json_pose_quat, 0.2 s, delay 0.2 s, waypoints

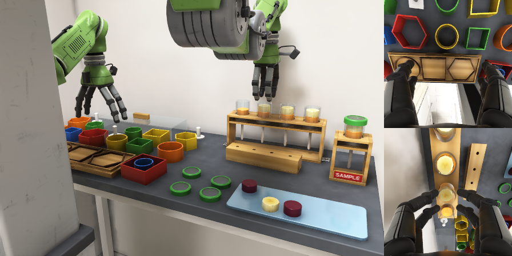R 633 -178 184, 1 0 -100, -100 0 -1, 34, tips 19 -25 146, 18 25 146, -18 25 146, -18 -25 146. L 394 263 137, 0 0 -100, 0 -100 0, 126, tips 18 74 147, 18 -74 147, -18 -74 147, -18 74 147. Base. Camera -295 -391 387, 85 43 -31, 44 -90 -2
{"right": {"position": [0.633, -0.178, 0.184], "rotation": [0.002, -0.706, 0.708, -0.002], "gripper": 0.034, "thumb": [0.019, -0.025, 0.146], "index": [0.018, 0.025, 0.146], "middle": [-0.018, 0.025, 0.146], "ring": [-0.018, -0.025, 0.146]}, "left": {"position": [0.394, 0.263, 0.137], "rotation": [0.000, -1.000, 0.000, 0.001], "gripper": 0.126, "thumb": [0.018, 0.074, 0.147], "index": [0.018, -0.074, 0.147], "middle": [-0.018, -0.074, 0.147], "ring": [-0.018, 0.074, 0.147]}, "base": [0.000, 0.000, 0.000]}

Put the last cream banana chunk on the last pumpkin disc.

{"right": {"position": [0.536, -0.216, 0.176], "rotation": [0.002, -0.706, 0.708, -0.001], "thumb": [0.019, -0.024, 0.146], "middle": [-0.018, 0.025, 0.147]}, "left": {"position": [0.394, 0.262, 0.138], "rotation": [0.000, -1.000, 0.000, 0.000]}}
